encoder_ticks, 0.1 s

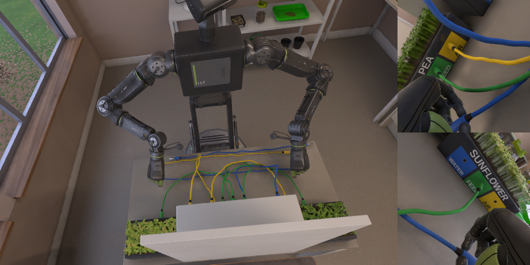R joints 23 62 -54 123 12 -72 59, 410 -302 33, 3 -24 -97, 100 0 3, 2, tips 18 33 107, 18 57 108, 6 43 65, -10 41 58, -21 40 52. L joints 10 65 -35 114 26 -52 30, 437 343 31, 9 23 -97, -96 27 -3, 1, tips 18 -35 106, 19 -57 108, 6 -44 64, -10 -41 57, -21 -41 52. Torso joints 460. Base. Camera 829 -44 1035, -56 -4 -83, 7 99 -10
2306,2755,1432,3445,2185,1233,2716,2,18,33,107,18,57,108,6,43,65,-10,41,58,-21,40,52,2166,2785,1650,3350,2345,1461,2391,1,18,-35,106,19,-57,108,6,-44,64,-10,-41,57,-21,-41,52,460,0,0,2048

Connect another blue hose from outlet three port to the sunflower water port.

2307,2785,1437,3501,2210,1201,2706,0,19,52,95,22,40,97,6,44,63,-10,42,57,-21,41,52,2141,2821,1669,3418,2337,1408,2440,0,20,-51,97,22,-40,97,6,-45,63,-10,-42,57,-21,-42,51,461,0,0,2048
